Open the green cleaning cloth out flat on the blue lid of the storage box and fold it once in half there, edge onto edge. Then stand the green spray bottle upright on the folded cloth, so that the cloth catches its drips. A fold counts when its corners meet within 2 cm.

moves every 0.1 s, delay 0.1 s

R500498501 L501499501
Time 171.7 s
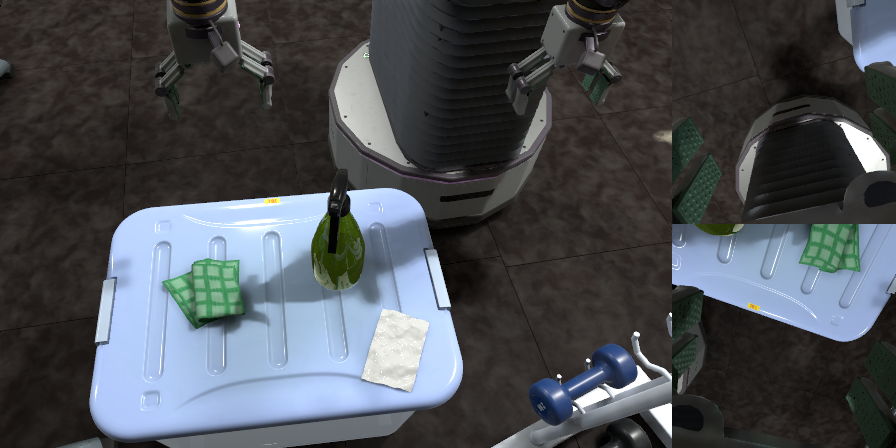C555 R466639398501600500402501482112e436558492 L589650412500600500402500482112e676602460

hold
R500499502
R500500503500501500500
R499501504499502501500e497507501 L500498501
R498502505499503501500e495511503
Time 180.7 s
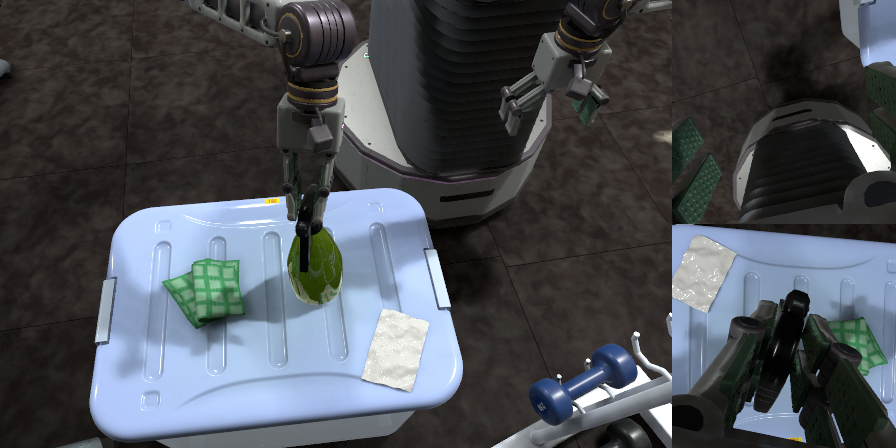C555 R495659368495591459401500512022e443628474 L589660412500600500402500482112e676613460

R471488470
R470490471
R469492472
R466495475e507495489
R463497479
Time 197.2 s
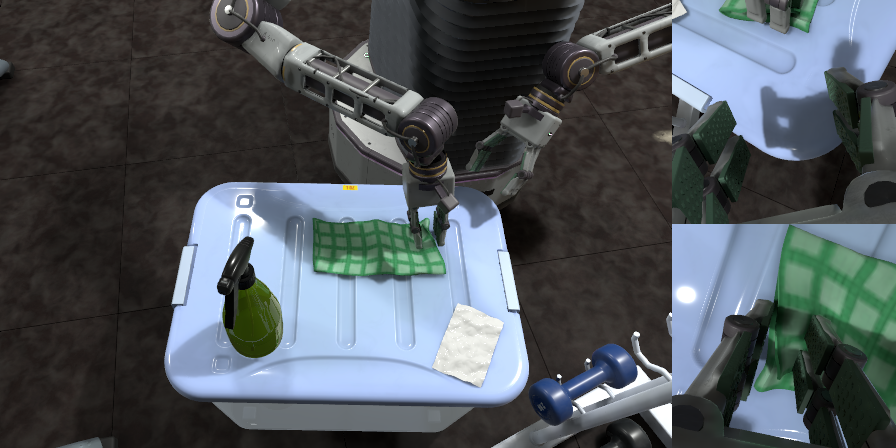C555 R550717399515597481401514490026e465658474 L581706421453577456431500573070e698632480

R496500501501497488500
R497500501500499492500
hold
hold
R498502501500500500490
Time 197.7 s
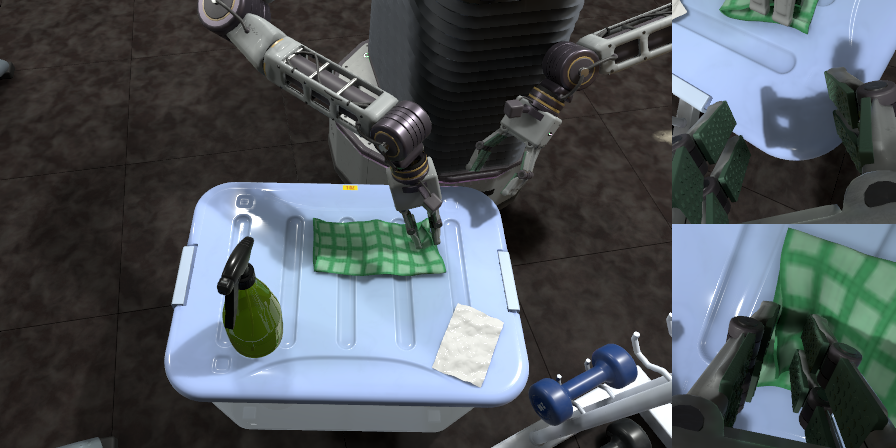C555 R549717399529594482405527487023e459656479 L581706421453577456431500573070e698632480

R496502500500500500490
R494502500500500500490
R493501500500500500494
R496500501500500500495
R499498501
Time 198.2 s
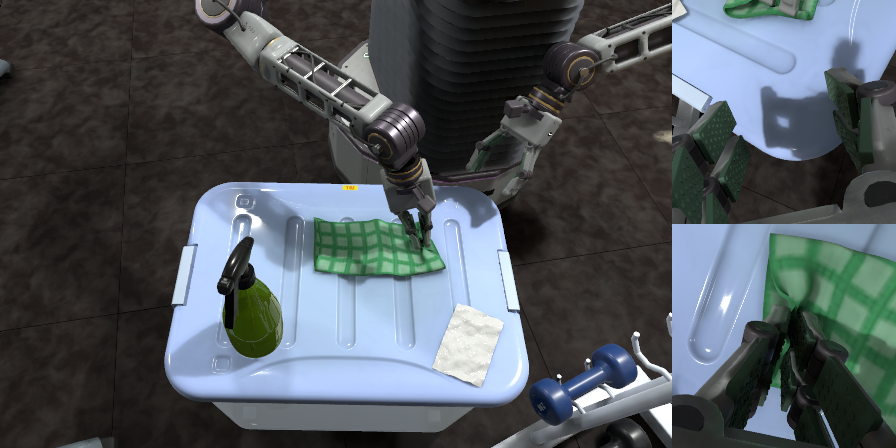C555 R546718398529594482405527488007e458656480 L581706421453577456431500573070e698632480

hold
hold
hold
R498486500500495503500
R496474500501489506500
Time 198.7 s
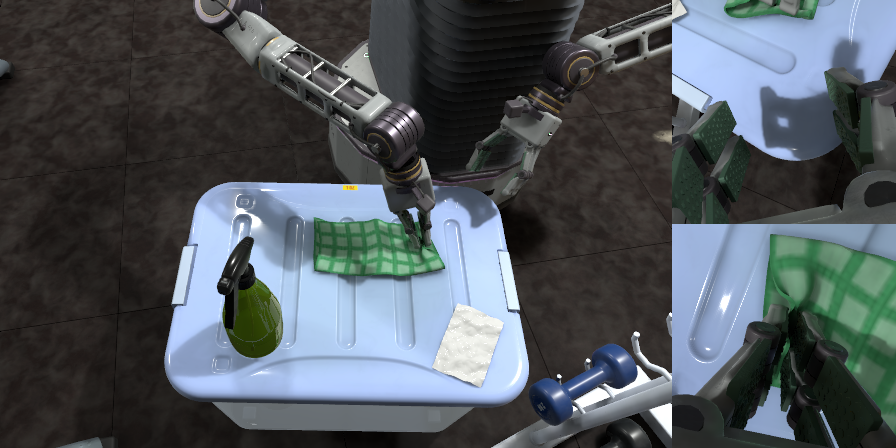C555 R546717399529594483405527487007e458655480 L581706421453577456431500573070e698632480

R495470500502487507500 L499498500
R494472500502487507500 L497499500500500500497
R491475500502487507500 L493499499500497500500
R487480500502486507500 L488499497500494499491
R483485500502485507500 L481500495501490499500
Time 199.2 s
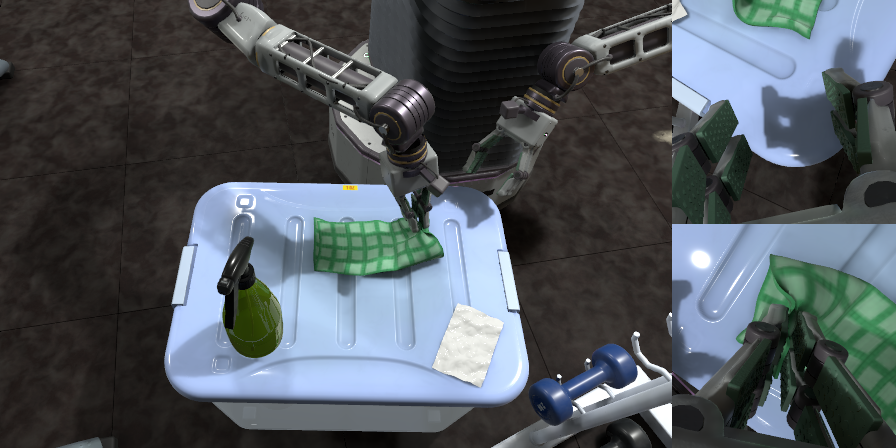C555 R542703398519598491408515464007e457650473 L578706420455577455429500570065e696633480

R480489500502485508500 L476500494502486499492
R478491500502485508500 L473500493502484499500e464518485
R478491500502485508500 L471500493501484499492e460516485
R477492501502485508500 L470500493501484499500e457516487
R479493501502486508500 L470499493501484499492e455515488
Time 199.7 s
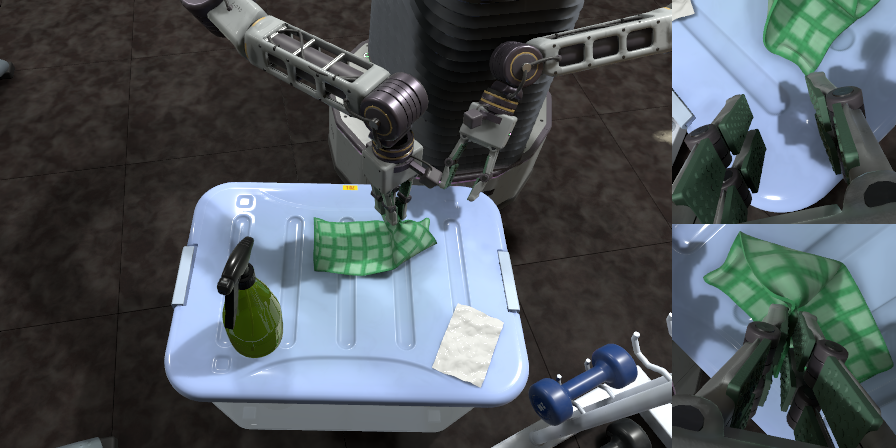C555 R531699398508600498420505441007e455643470 L566707417468579448414499551044e679643473

R488495500501491505500 L470500493501484499500e454513490
R496496500 L472500493501485499500
L483499496500491499500
hold
hold
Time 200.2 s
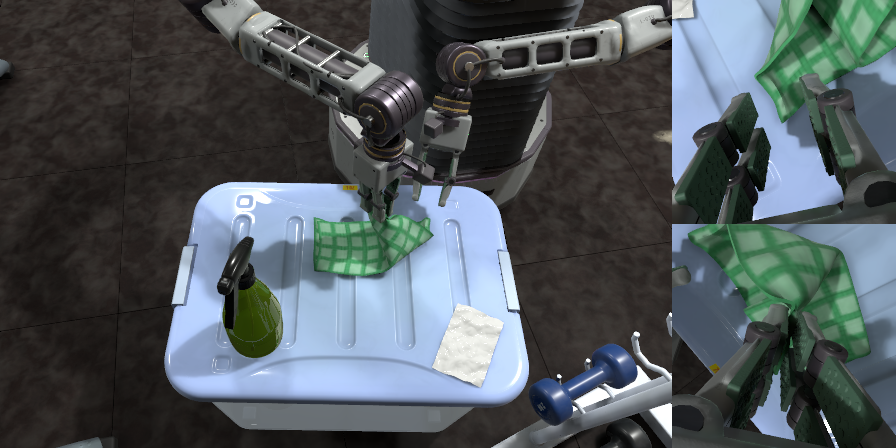C555 R525697398500600500428500430007e453641470 L551708413485581443404500527036e657649468

hold
hold
L500506493495499502500
L499513485490498503497
L499514486490498503500
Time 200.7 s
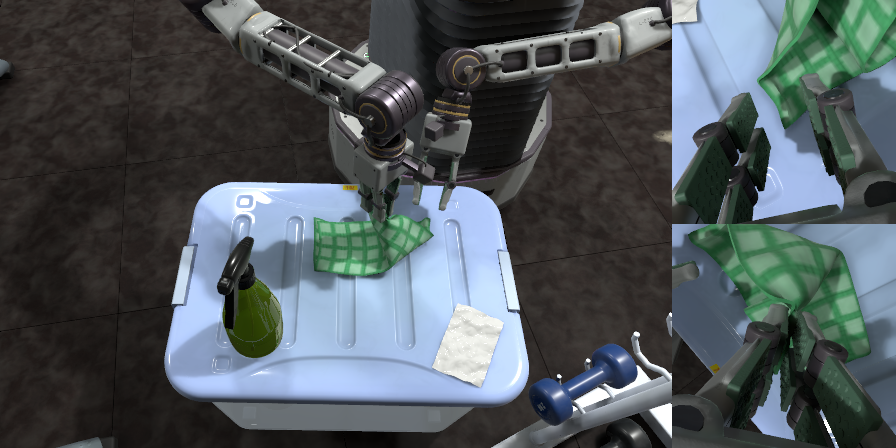C555 R525697398500600500428500430007e453641470 L551710411484578439403500526036e657650469

L500512490492498502500
L501512495495499501500
L500510498
L500505500e498500499
hold
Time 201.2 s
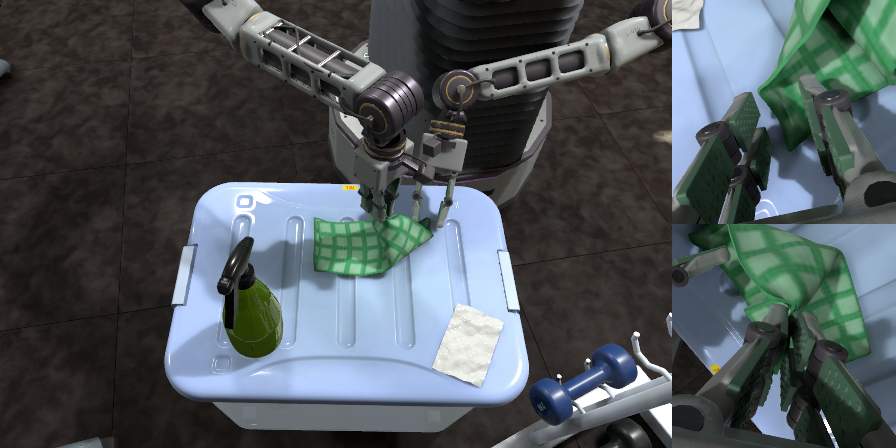C555 R525697398500600500428500430007e453641470 L550717407483571431403500524033e655654472

L501499501
hold
hold
L501500500
L501501500
L500501500
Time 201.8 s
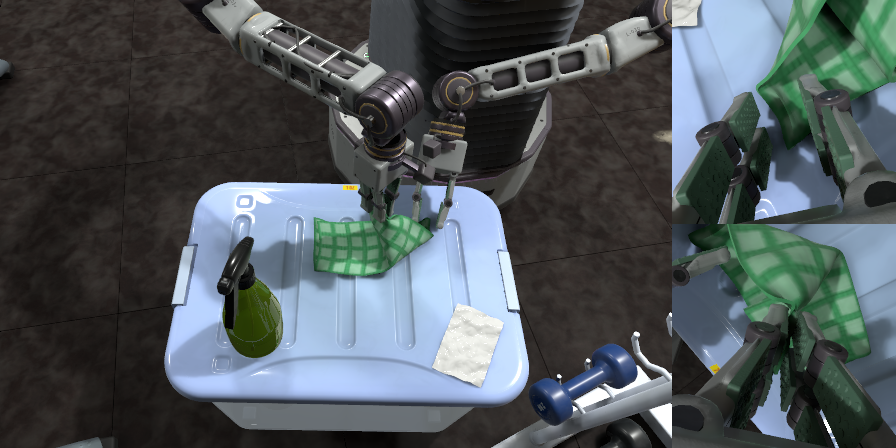C555 R525697398500600500428500430007e453641470 L551718407483571431403500524033e655654471

hold
hold
L500496499
L500493497
L499495496
L499499496
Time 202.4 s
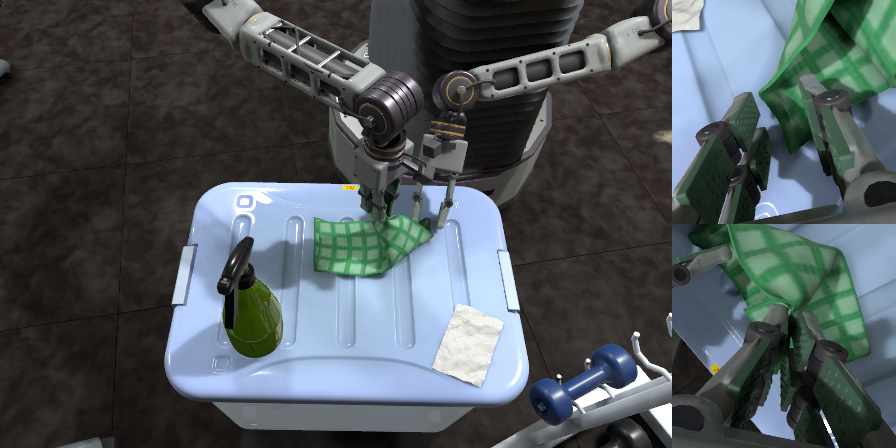C555 R525697398500600500428500430007e453641470 L550717406483571431403500524033e655653471

L499502497
L500504499
L500503501
hold
hold
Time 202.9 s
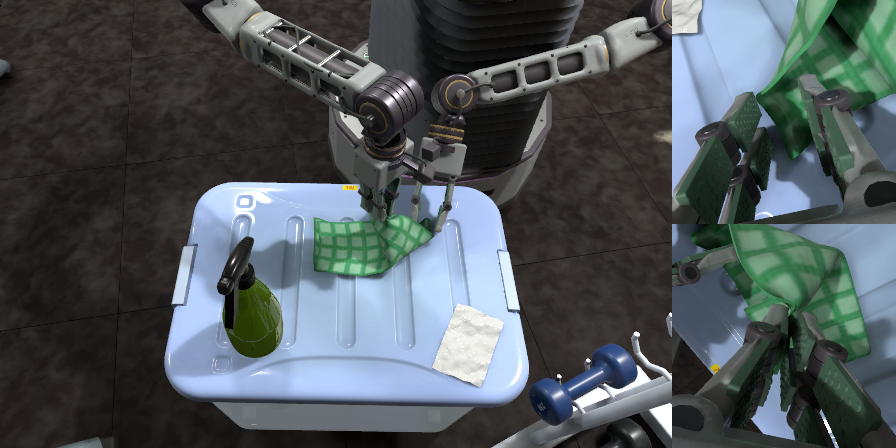C555 R525697398500600500428500430007e453641470 L550717405483570431403500524033e654654471

hold
L502502501500500500494
hold
L502501501
hold
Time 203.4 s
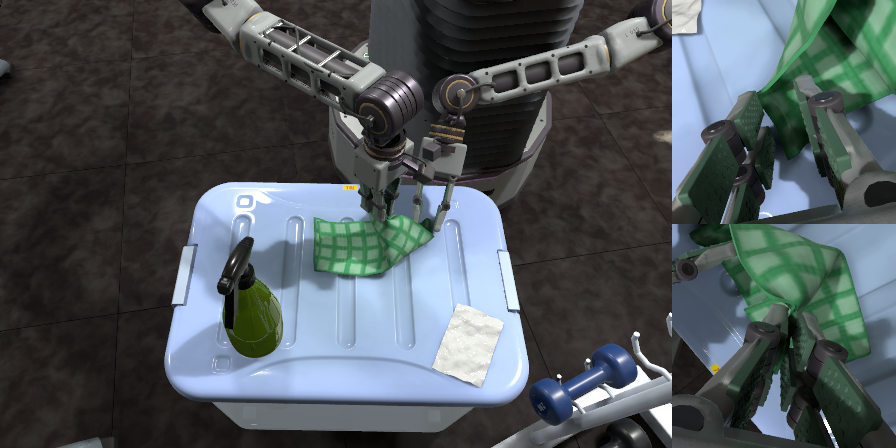C555 R525697398500600500428500430007e453641470 L550717405482570431403499524028e654654471

L501502501500500499493
hold
hold
hold
L502502501501499500492
hold
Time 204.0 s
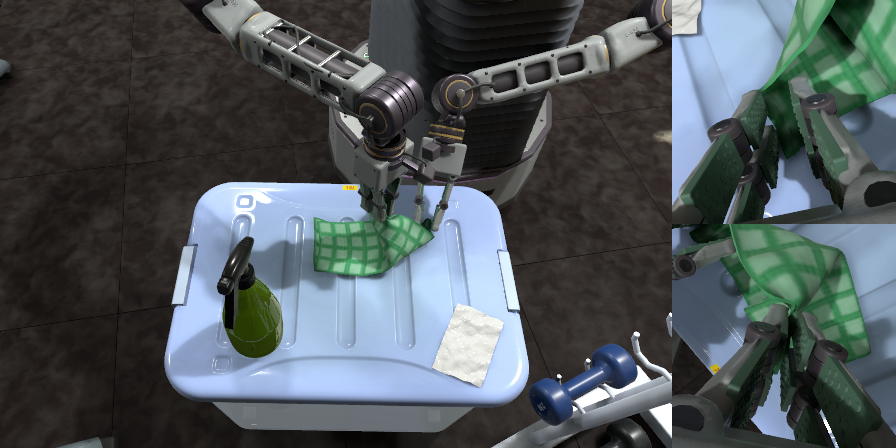C555 R525697398500600500428500430007e453641470 L550717405483570431403500524021e654654471

L501501500500500499500
hold
L502501501500500499494
L502501501500500500494
hold
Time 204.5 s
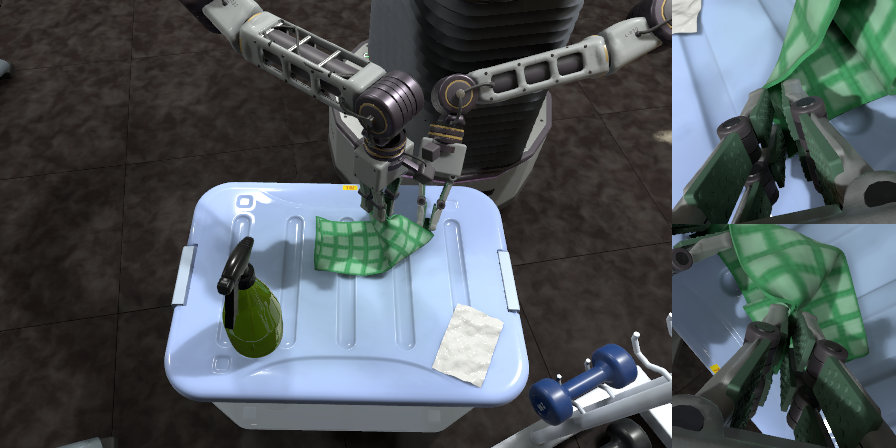C555 R525697398500600500428500430007e453641470 L550718405483571431403500524006e654654471

hold
hold
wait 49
R499497501499497501500 L502486501502505497500e505488492
R498494501497493502500 L502471500505511494500e511476485
R498491501497492503500 L502464499505513493495e511473484
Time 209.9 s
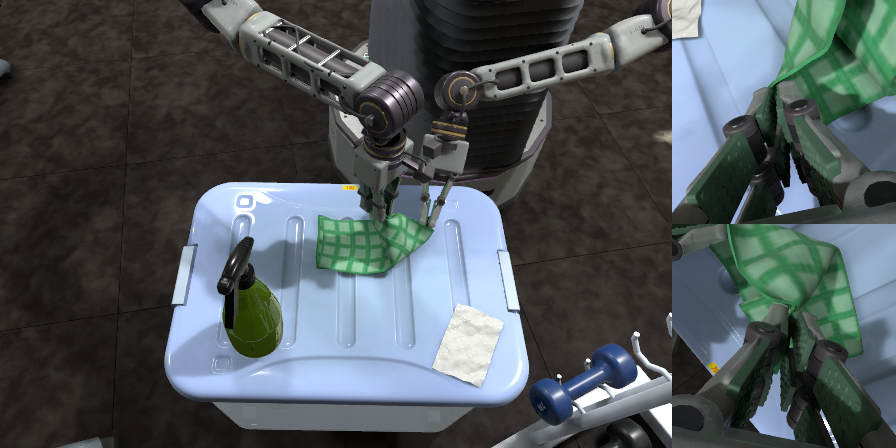C555 R525696398499600499431499428007e453641470 L550714405481572434404502529004e655652470

R498490500497492503500 L503463499505513493500e510473486
R496486496497491503500 L502462496506514493500e507472486
R494482493497491503500 L502461491505514492500e504469485
R493478490497492502500 L503460487504515491500
R493474488496491502500 L503459484504515491500
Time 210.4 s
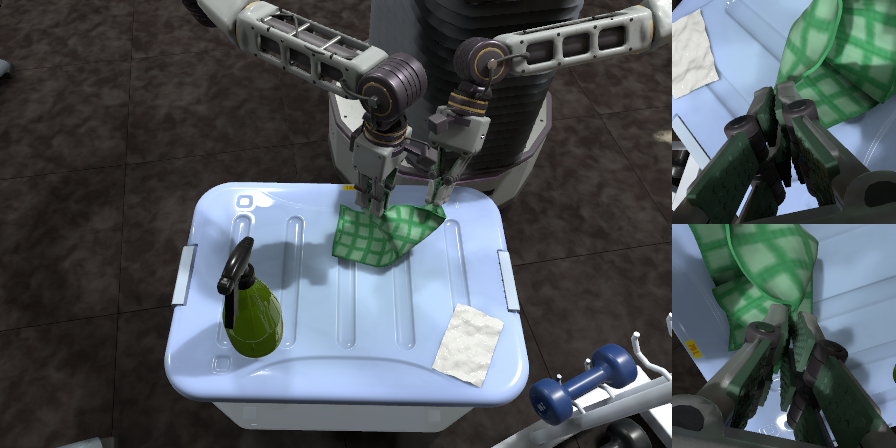C555 R522690396495600492444491418007e451637469 L551694401477581446416511553002e660636462

R492472486496491502500 L502460482504515491500
R491472484496491502500 L501461481503515491500
R491472481496491502500 L502465479502514490500
R491472480496491502500 L501469477501514490500
R490473479496491502500 L501471475500515491500e483477492
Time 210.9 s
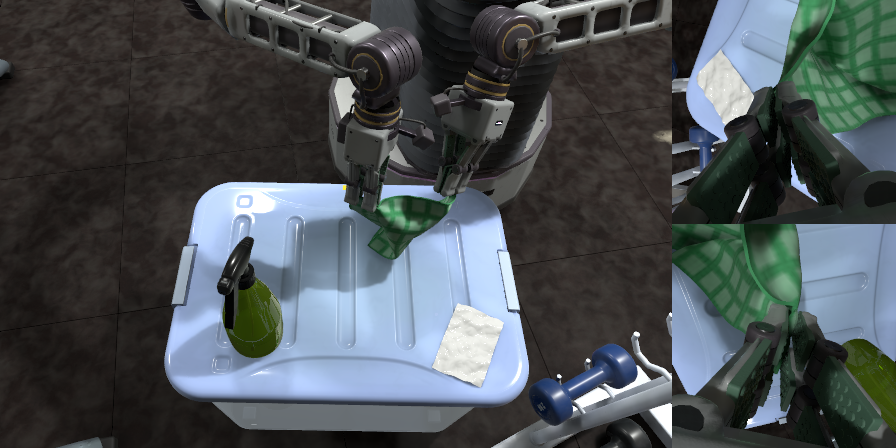C555 R518677388493599484458483411007e450632467 L552676392478588457435520573002e657620456

R490473478495491502500 L500473474499515491500e481477493
R491475477495491502500 L500476474499515490500
R491477477496491501500 L500477474499515490500
R491480477496491501500 L500480472498514491500
R492481476495491501500 L499483471497514491500
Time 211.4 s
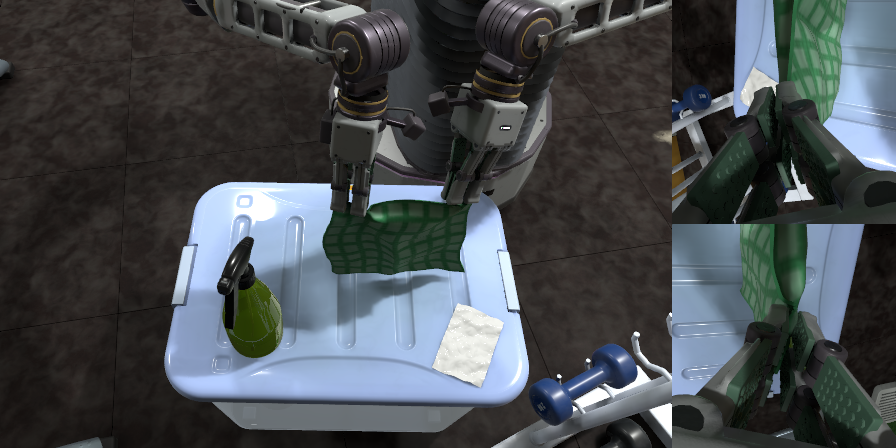C555 R512662373494597475477474406007e451628464 L552661375484592463466530589002e646609452

R492485475495491501500 L499487472496515491500
R491488475495491501500 L499490471495515491500
R492490476495492500500 L499492472495513492500
R493490478495492500500 L498492474495512492500
R496493486497494501500 L499494482496509494500
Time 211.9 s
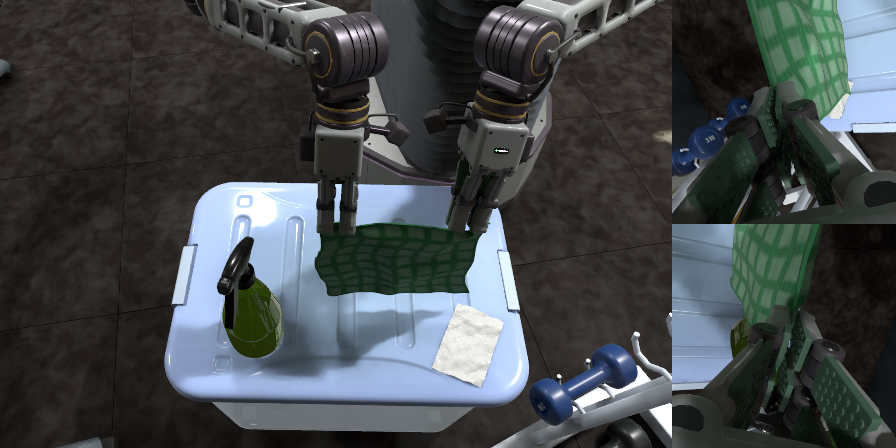C555 R507656359498594466493466406004e453625461 L550656359489592461496538592002e630604453

R499496495
R500497500499500500500
hold
hold
hold
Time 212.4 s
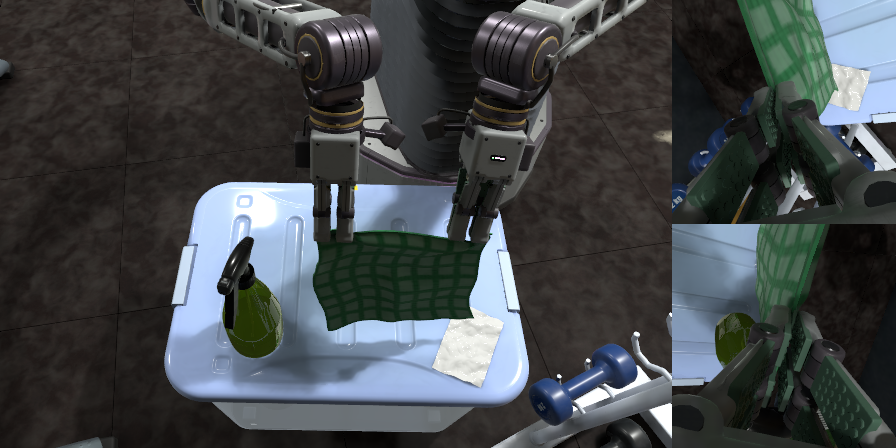C555 R506655356499593464497464407004e453625460 L550655355490591460503541591002e624603453

hold
hold
hold
hold
hold
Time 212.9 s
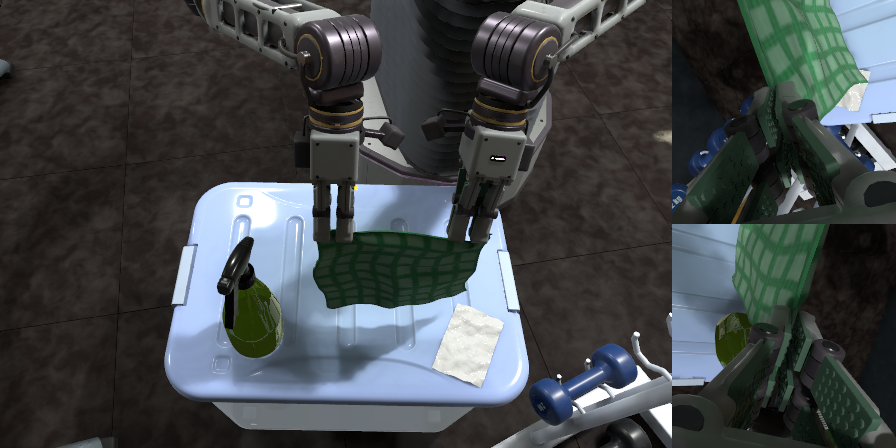C555 R506655356499593464497464407004e453625460 L550655355490591460502541591002e624603453

hold
hold
hold
hold
hold
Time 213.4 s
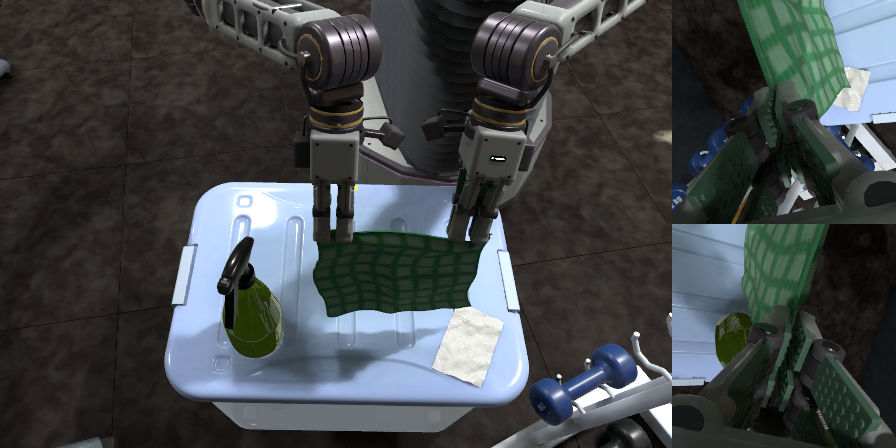C555 R506655356499593464497464407004e453625460 L550655355490591460502541591002e624603453

hold
hold
hold
hold
hold
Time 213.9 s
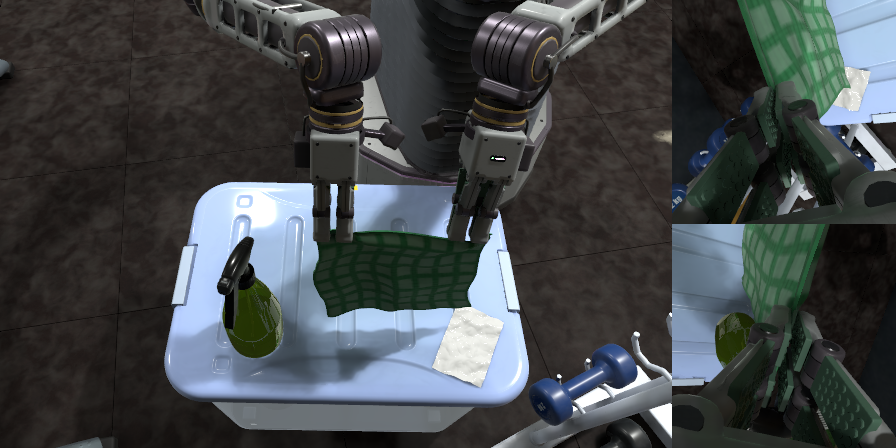C555 R506655356499593464497464407004e453625460 L550655355490591460502541591002e624603453

hold
hold
hold
hold
hold
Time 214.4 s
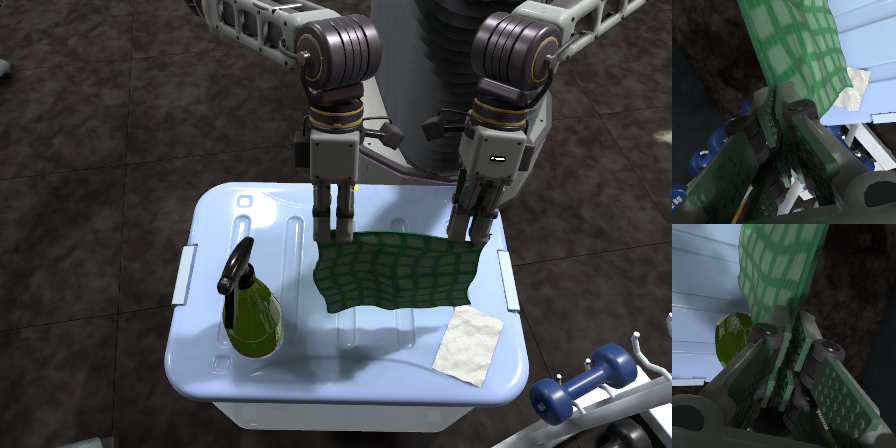C555 R506655356499593464497464407004e453625460 L550655355490591460502541591002e624603453

hold
hold
hold
hold
hold
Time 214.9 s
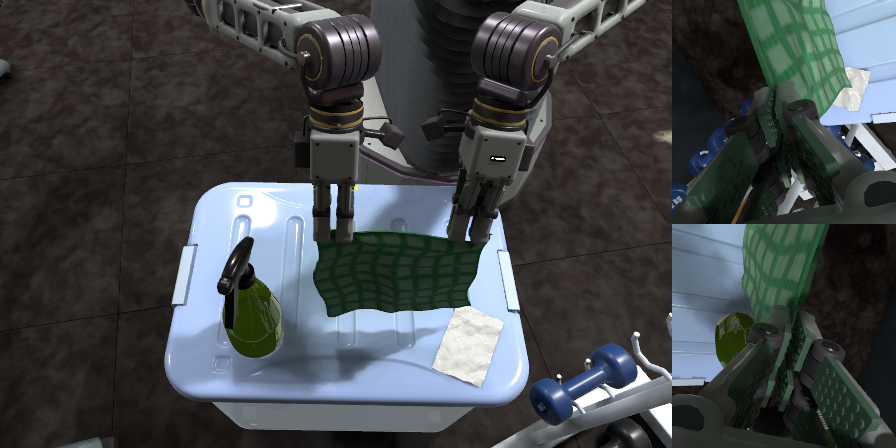C555 R506655356499593464497464407004e453625460 L550655355490591460502541591002e624603453

hold
hold
hold
hold
hold
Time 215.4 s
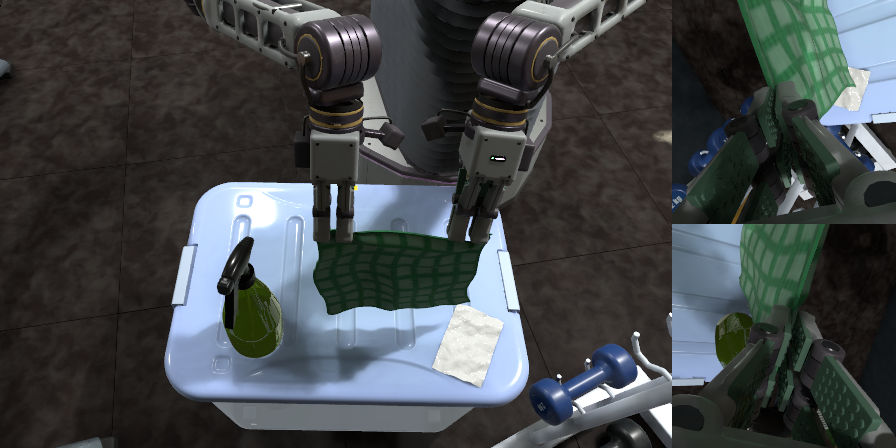C555 R506655356499593464497464407004e453625460 L550655355490591460502541591002e624603453

hold
hold
hold
R498511513501500500500 L499511513
R496524524e485501517 L497525525e516510498
R496530528502500501500 L497531529500500499500
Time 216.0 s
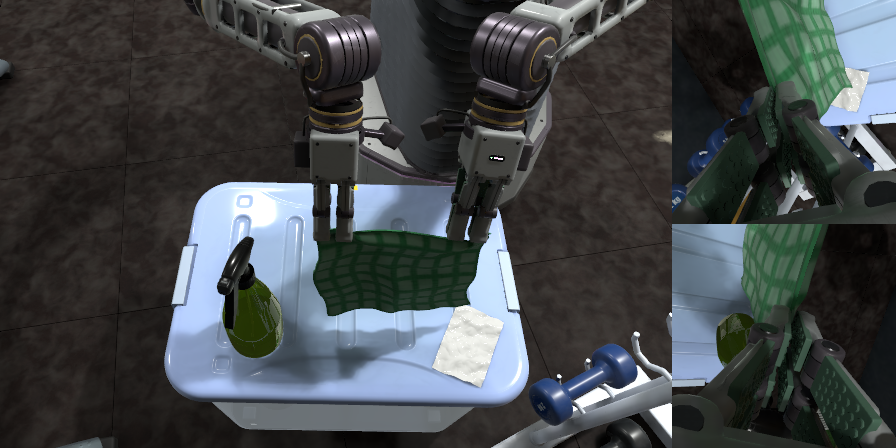C555 R506657359499594465497465406004e452625461 L550657357490591460503541591002e626604453

R496530529503500500500 L498530529
R498533530503500500500 L499532530502499499500
R500533530503500500500 L500533530504499498500
R501534530503500500500 L502533529505500498500
R500534530503500500500 L502534530505500499500
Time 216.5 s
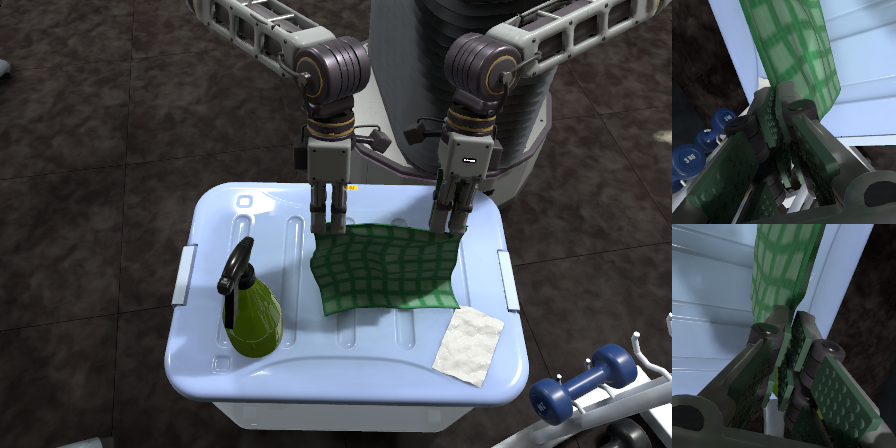C555 R505675374499595469497469405004e444626473 L548675373492592461502539592002e635611453

R501534530503500500500 L502534530504500499500e503514501
R501533530503500500500 L501533529504500498500
R500532531503500500500 L502531530505499498500
R500530532503500500500 L502529531505499499500
R501528532504500500500 L502527531505500499500
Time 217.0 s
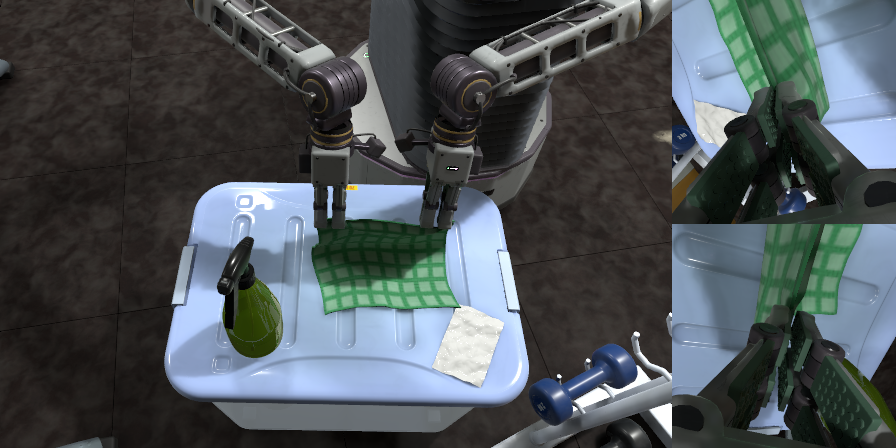C555 R505694390500596474497474404004e439625481 L548695389495595469503531595002e638619454

R501527532504500500500 L502526531505500498500
R501526532504500500500 L501526531505500498500
R500525532504500501500 L501525530505500498500e499511504
R501522530503500501500 L502522528505500498500
R500519528503500500500 L501518527505500499500
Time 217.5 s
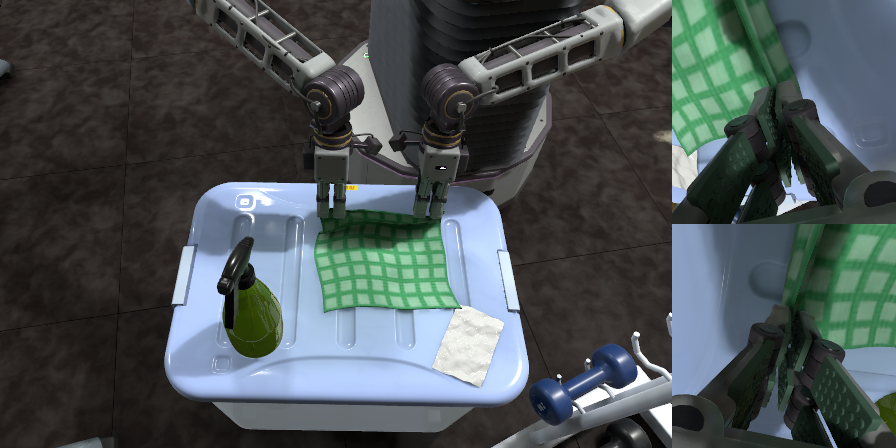C555 R506710407499598480497480402004e436624486 L549710406497597477503523597002e640627456

R500517527 L502516526504499499500
R501514524502500500500 L502514523503500499500
R501508515 L502508514502500499500
hold
hold
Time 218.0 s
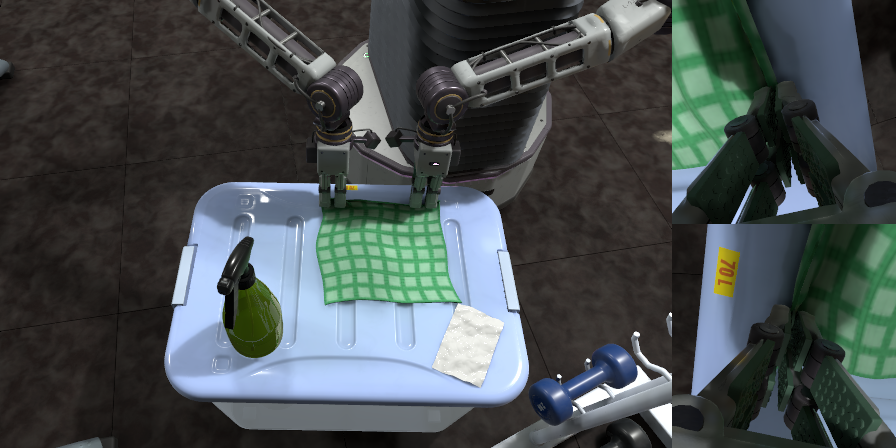C555 R506718420500599484497484401004e435623489 L549719419499599484503516599002e641632458

R499499501
hold
hold
hold
hold
hold
L501498500
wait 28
R499498501500500500534 L501498500500500500536
hold
R500499500
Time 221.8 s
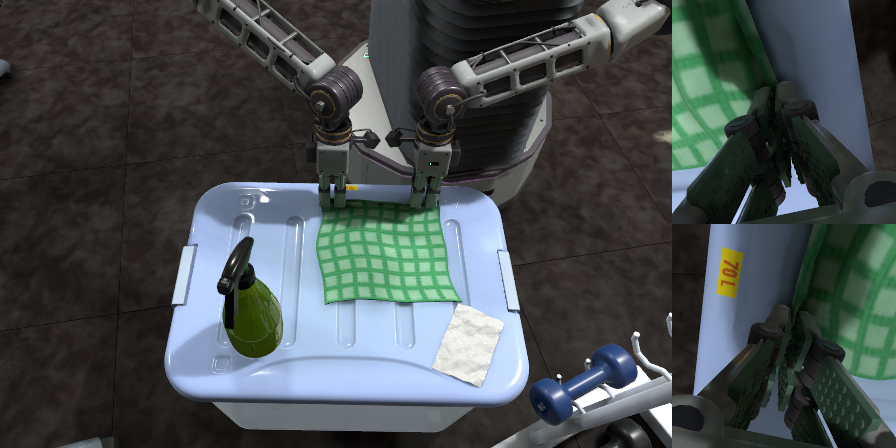C555 R506719420500599484497484401007e434623490 L549719419499599484503516599005e641632458

hold
hold
R501492502 L500492501
R501483503 L500483502
R500477504 L500477503
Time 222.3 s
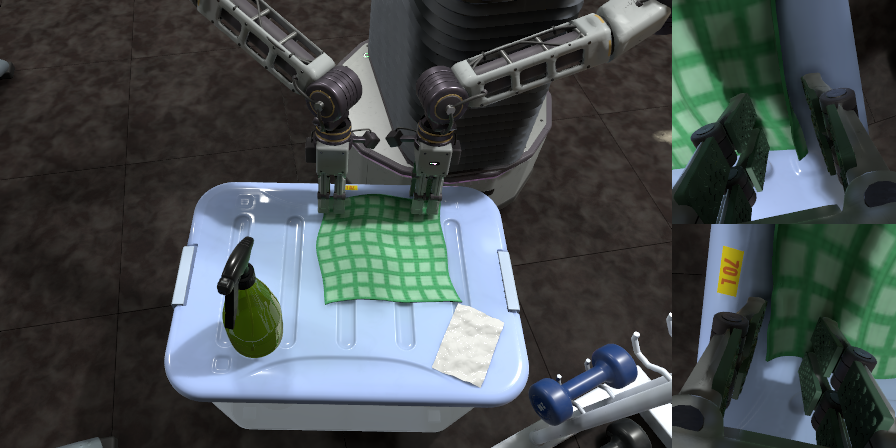C555 R506718420500599484497484401038e434622490 L549718419499599484503516599039e641632458

R501476504 L500476505e503489496
R501482503 L500483504e502491497
L501492501
hold
hold
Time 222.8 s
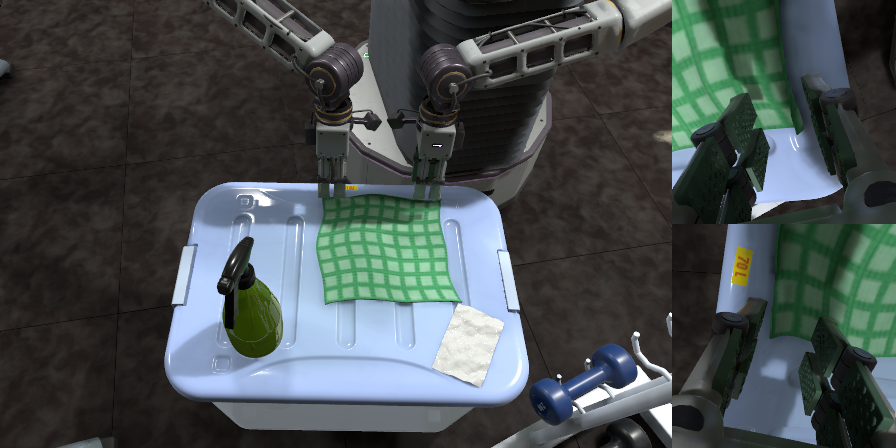C555 R506709421500599484497484401038e432617491 L549709420499599484503516599038e643627456

R501500501501500500494 L501500501501500500493
R504508500504500500500 L503508500504500500500
R506516500507500500490 L504517499506500500490
R507519500507501500500 L504520499506500500500
R505517500505500500500 L504517500505500500500
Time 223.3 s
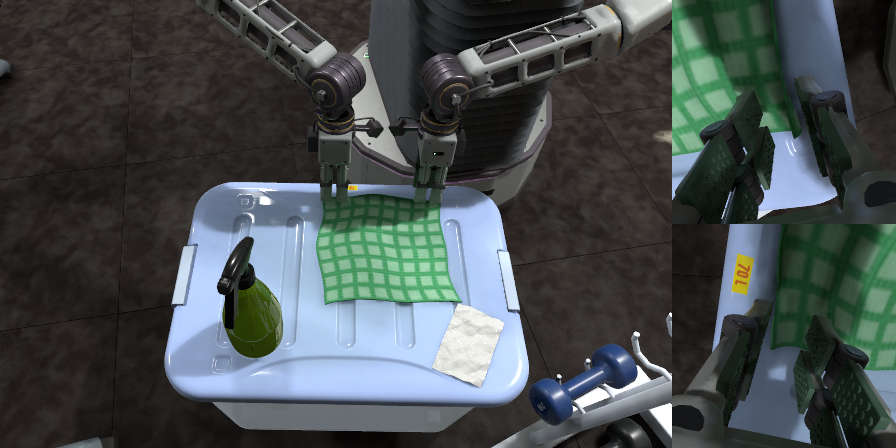C555 R507713421500600490497490401028e434622489 L550714420499599490503510599028e643630457

R503514500502500500500 L502513501503501500500
R501510501 L501510501
R500505501 L500505501500500500500
hold
hold
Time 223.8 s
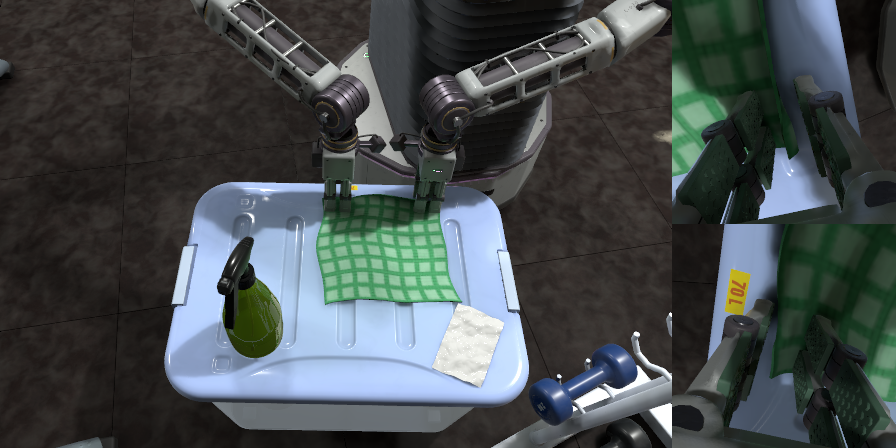C555 R509720421500600494496494400028e437628487 L551720420500600495504505600028e641633458

hold
R500502501500500501492 L501502501500500500493
R500503501500500501490 L501502501500500500485
R500503500500500500490
R500503502501500500495
L501501501
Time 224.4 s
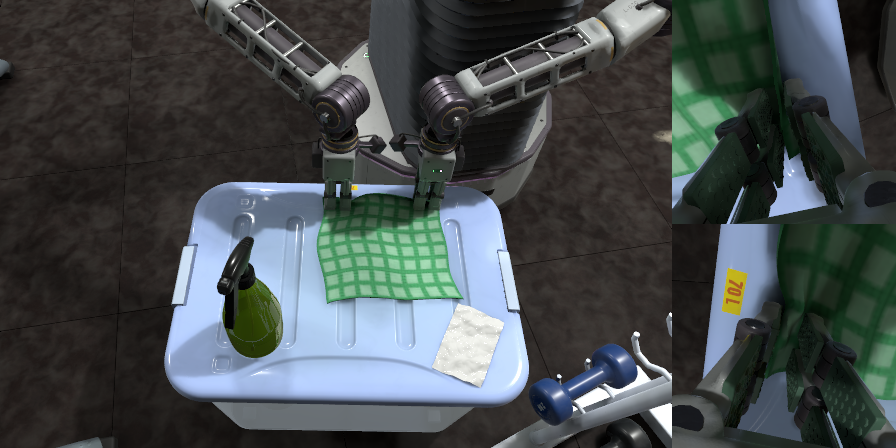C555 R509720420500600494497494400017e437628487 L551720419500600494503506600013e641633458

R500502503501500500494 L501501501500500500494
R500502503501500500494 L501501501500500500494
hold
hold
hold
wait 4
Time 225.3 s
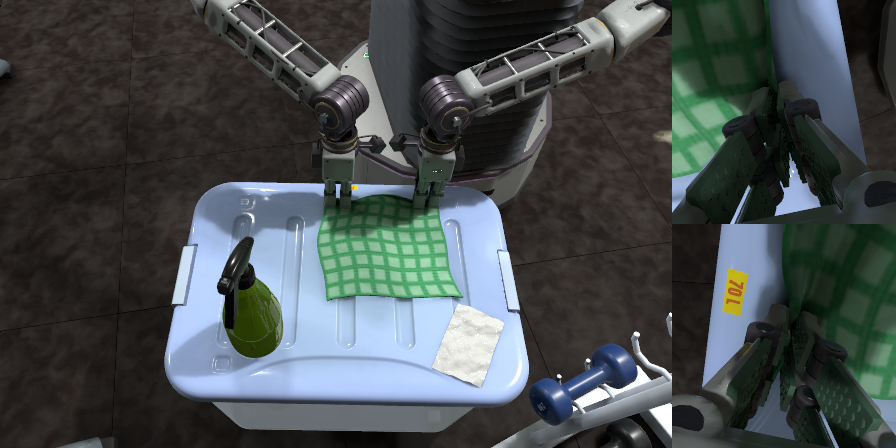C555 R509720421501600494496494400007e437628487 L551720419500600494504506600005e641633458

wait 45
R500492511 L502491510
R499481520 L502480519e511491497
R499474520 L501474520500500501495e512488496
R500473516 L502474517
R500474507501500500500 L501474508500500501500
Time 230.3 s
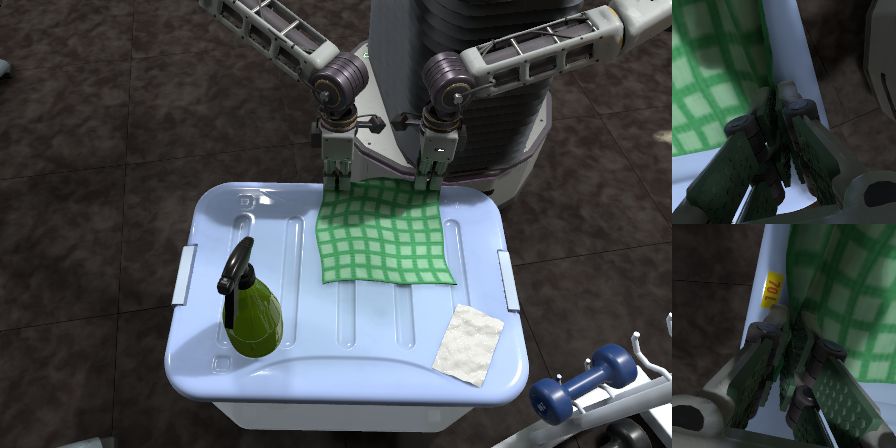C555 R508714427500600494497494400006e434621490 L551714426499600494504506600003e645630457

R500474497 L500474497
R500476485502500500500 L501476485499500501500
R500479476 L500479476499500502500
R500485470501500500500 L500485471499500502500
R500492468501500500500e511516483 L499491468498500502500
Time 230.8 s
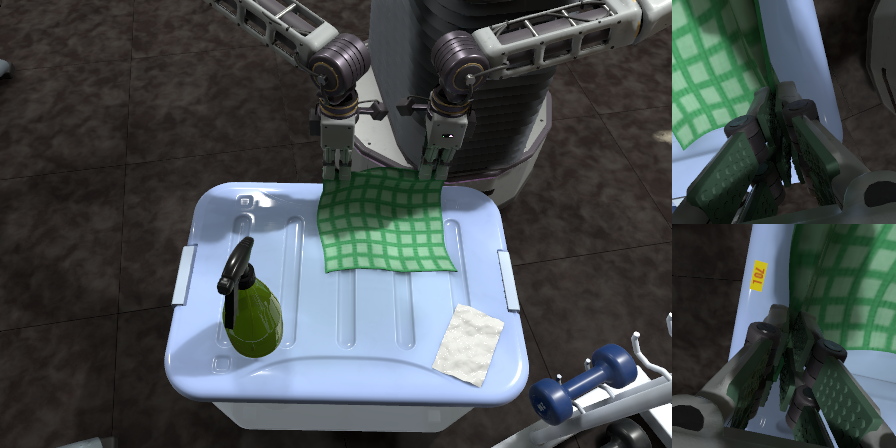C555 R508700421500600497497497400006e433618489 L551700420496600493503507600002e648625456

R499499468502500500500 L500498468498500502500
R499503469 L500503469498500503500
R500509472 L499509472e486502500
R500513473500500501500 L500513474498500502500
R499515474 L500515474
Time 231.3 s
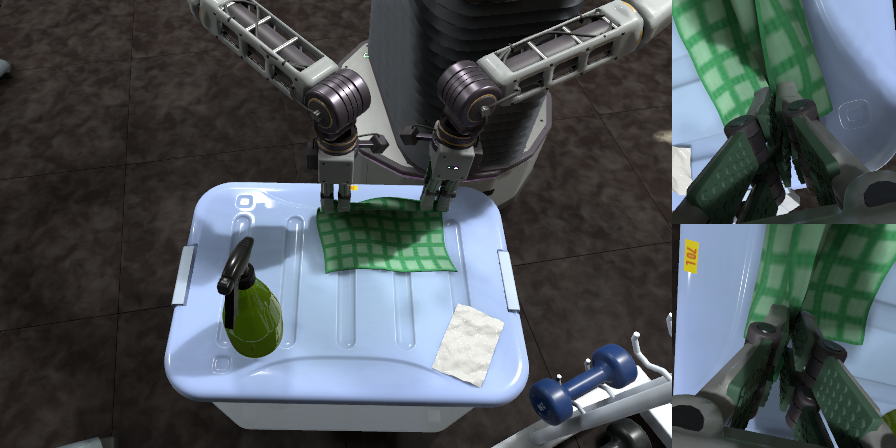C555 R508703403501600500497500400006e440628480 L551703402493599492503509600002e642625455

R499515477500500500500 L500515476498500502500
R500508486 L500508486
hold
R500498501
hold
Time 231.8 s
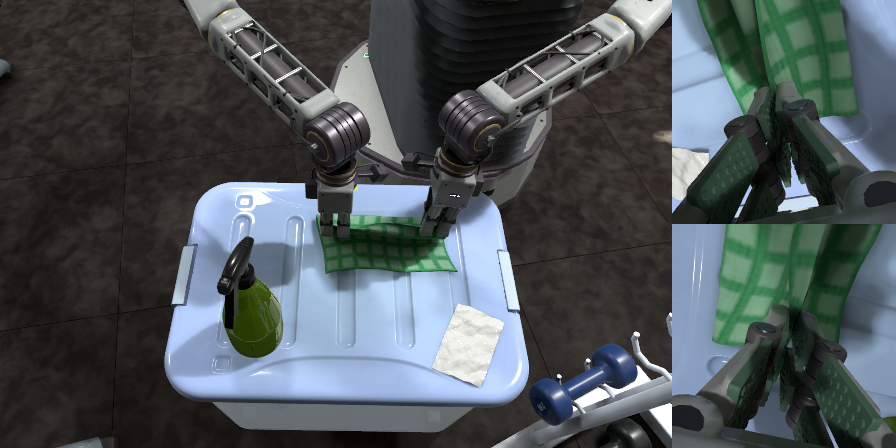C555 R507708395500600500497500400006e446634474 L551708394491599490503510599002e637627456

hold
hold
hold
hold
hold
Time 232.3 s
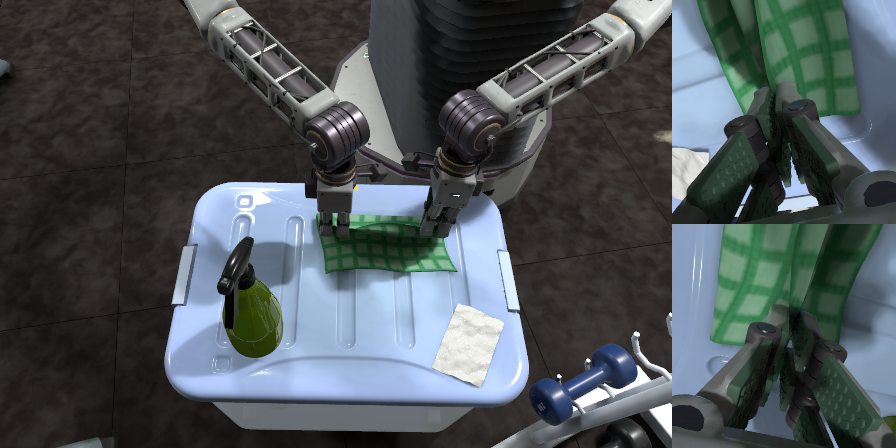C555 R507708395500600500497500400006e446634475 L551708394491599490503511599002e637627456

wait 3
R501499500 L501499500
R503503494 L503503495
R506508487500499500500 L505507490500499500500
R507510485 L506509488
R507509486500499501500 L507509488499499500500
R505509487499499501500 L506509489
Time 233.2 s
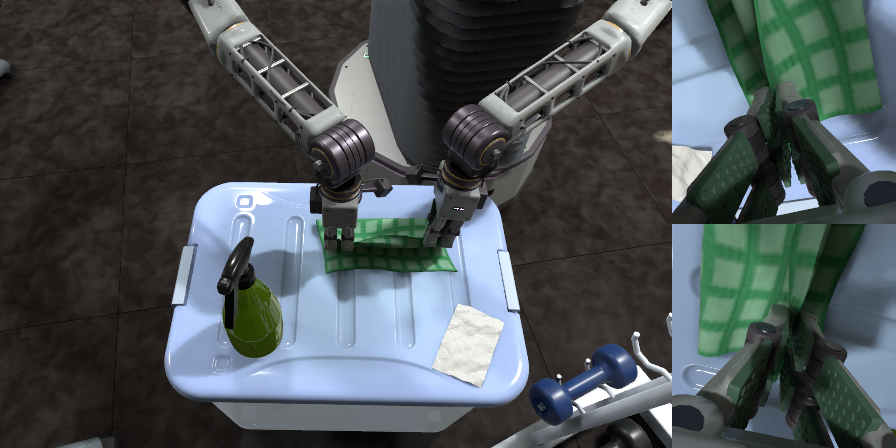C555 R509712390501600501498501400006e450637471 L553711390491599490502510599002e634629457

R504510488499499500500 L504509489500499500500
R502510489 L502509490
R500509490 L501509492
R500504495 L501505496
hold
